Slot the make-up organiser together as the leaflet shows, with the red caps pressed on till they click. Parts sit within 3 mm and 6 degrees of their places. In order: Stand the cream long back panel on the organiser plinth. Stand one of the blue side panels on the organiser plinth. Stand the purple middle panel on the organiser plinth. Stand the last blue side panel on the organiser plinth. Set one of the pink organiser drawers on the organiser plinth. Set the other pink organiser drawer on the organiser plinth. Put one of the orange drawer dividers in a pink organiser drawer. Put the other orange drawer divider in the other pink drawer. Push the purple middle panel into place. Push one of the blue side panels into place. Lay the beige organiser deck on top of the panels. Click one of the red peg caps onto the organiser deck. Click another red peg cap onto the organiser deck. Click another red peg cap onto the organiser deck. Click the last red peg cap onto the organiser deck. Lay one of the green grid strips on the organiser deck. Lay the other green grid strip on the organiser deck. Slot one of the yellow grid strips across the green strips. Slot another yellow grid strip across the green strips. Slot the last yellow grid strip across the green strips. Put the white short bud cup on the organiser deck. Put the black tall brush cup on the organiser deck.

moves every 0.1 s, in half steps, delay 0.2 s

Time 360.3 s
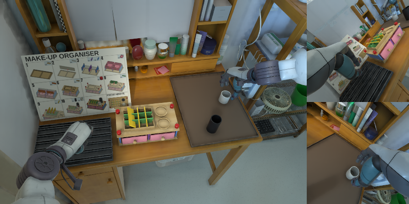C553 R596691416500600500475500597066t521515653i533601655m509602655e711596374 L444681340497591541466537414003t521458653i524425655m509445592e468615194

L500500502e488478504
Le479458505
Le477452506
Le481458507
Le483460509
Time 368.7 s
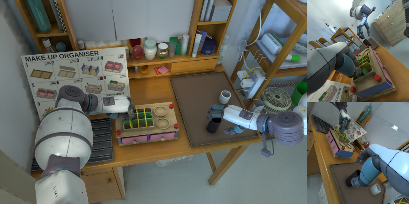C553 R573683363478592533425463554066t521514653i533601655m509602655e708606371 L482685369534591523410538480000t522453653i525434656m508445580e468614254

L508496501498498523500
L506496501498498523500
L506498501497498519500
L504502499498500511500
L500504500499500506500
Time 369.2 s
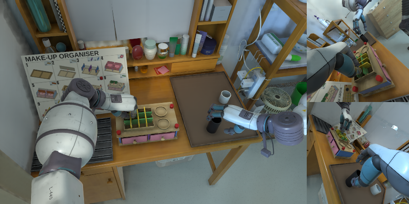C553 R573683363478592533425463554066t521514653i533601655m509602655e708606371 L483684370516596521405521478000t522453653i525434655m508445579e465610251

L500506502
L502506500
L500504500
L500502500
hold
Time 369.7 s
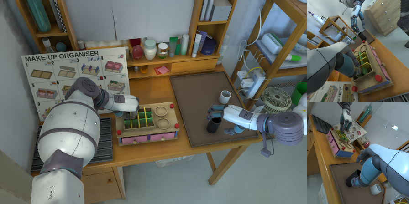C553 R573683363478592533425463554066t521514653i533601655m509602655e708606371 L483686369512597520404517478000t522453653i525434655m508445579e465609251

hold
hold
R505492515498506498500 L500502500500498498500
R514486534493514497500 L500504500500496498500
R524486561489522494500e509470509 L500504500500496498500
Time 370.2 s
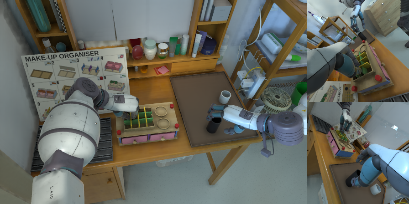C553 R573683363478592533425463555066t521514653i533601655m509602655e708606371 L483686370512597520404517478000t522453653i525434655m508445579e465610251

R533496582484528490500e511466508 L500502500502496498500t502493498i501506498
R537502593482532491500e511468506 Lt500498499i500502499
R539506593483532493500e511472504 L498500500500498500500t500501500i500499500
R539510593481532493500e509478505
R540512595481534495500e507482505 L498498498t500501500i500499500
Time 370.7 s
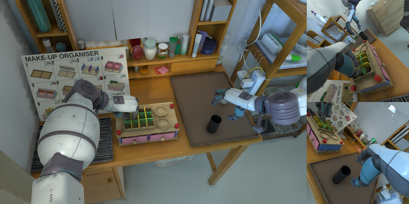C553 R581682382491597524438475575066t521514653i533601655m509602655e710600373 L483686370513597521405519475000t521454653i525433655m508445579e465610250

R540516595481534497500e505484503 Lt500501500
R539518593483532497500e502488502 L498492500t500503500i499497500
R536520585484530499500e498492502 L500478500t500505500i499492499m500501504
R534526572486526498500e496498503 L497466496500498500500i499494499m500500507e489478492
R522522551490520500500e494502503 L484464488502490498500t500502500m500503506
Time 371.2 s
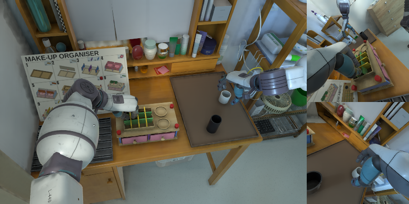C553 R592686406499600508463492593066t521514653i533601655m509602655e712595373 L483685369513597521405518474000t521456653i525431656m508445579e464610250

R513518530494514501500 L468472477503478495500t500499500m500500507
R506514511 L455490463503470493500m500500506
L449494458505466491500m500498505
L449500458505464491500m500500503
L449504458505464493500m500500502
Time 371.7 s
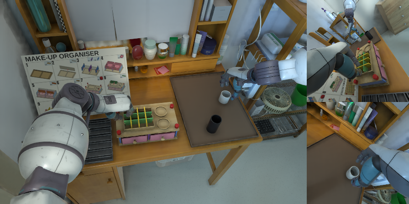C553 R596691416499600500476500597066t521514653i533601655m509602655e711595374 L474678363512596525413522456002t521458653i524425655m509446591e460604235

L449504460505464495500e492478424
R500500502 L447502460507464495500e492472426
L449504458507464493500
L451506457507464495500
L449506458507464495500
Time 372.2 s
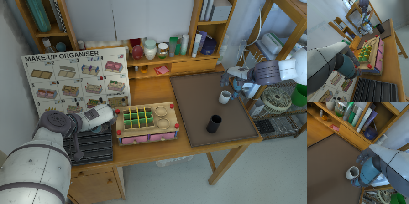C553 R596691416499600501476499597066t521514653i533601655m509602655e711596374 L460679353508594533434529431002t521458653i524425655m509446593e458599216

L449504460508464497500
L453506463508466497500
L460506468508470497500
L470504475506478499500
L481502483502486500500
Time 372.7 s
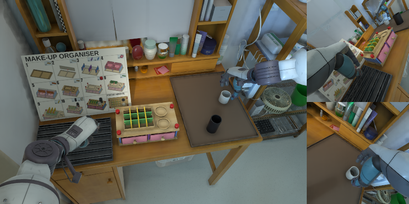C553 R596691416499600501476499597066t521514653i533601655m509602655e711596374 L448680343501592539457536417002t521458653i524425655m509446593e458594204

L491502493502492500500
hold
hold
hold
hold
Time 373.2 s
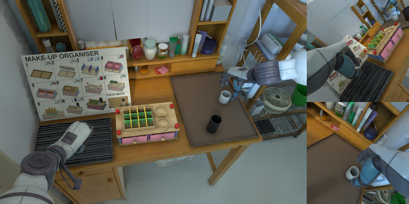C553 R596691416499600501476499597066t521514653i533601655m509602655e711596374 L444681341497591541466538414002t521458653i524425655m509446593e459592199

R500500498
hold
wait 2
R499518496498500498500
R497534494
R497542496
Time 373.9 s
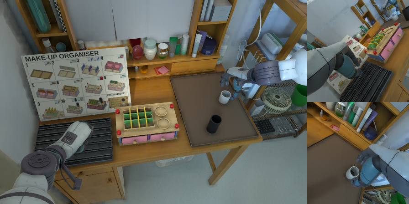C553 R596692415500600500476500597066t521514653i533601655m509602655e711596374 L445681341497591541466538414002t521458653i524425655m509446593e459592199

R500534500t500502500i500498500m500498500
R500520500t500505500i500495500m500495500
R500508500t500505500m500495500
Rt500505500i500495500m500495500
Rt500504500i500495500m500495500
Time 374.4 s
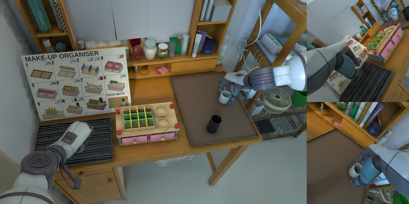C553 R596700415500600500476500597061t521517653i533598655m509599655e709600373 L445681341497591541466538414002t521458653i524425655m509446593e459592199

Rt500504500i500494500m500495500
Rt500503500i500494500m500495500
Rt500504500i500494500m500495500
Rt500504500i500494500m500495500
R500492500t500504500i500494500m500495500e500490502
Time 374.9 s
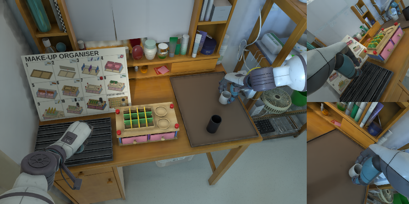C553 R596700415500600500476500597046t522523653i533589655m509590655e709600373 L444681341497591541466538414002t521458653i524425655m509446593e459592199

R500484500t500499500i500499500m500495500e503486504
R500480500t500503499i500498499m500499499e504486501
R500484498t500509499i500496499m500498499
Rt501515497i499493498m500496498
R500496500t501515497m500495498
